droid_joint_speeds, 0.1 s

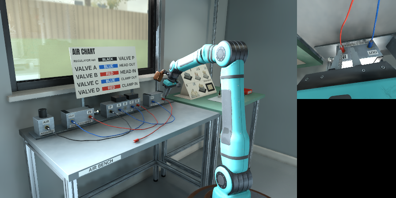R joints 28 5 102 14 51 -35, 717 -299 96, 41 0 -91, 0 100 0, 26. Camera -278 1014 483, 64 -73 -25, -75 -66 1

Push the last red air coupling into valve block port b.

[-0.14, -0.28, 0.27, 0.16, 0.13, -0.52, 0.77]
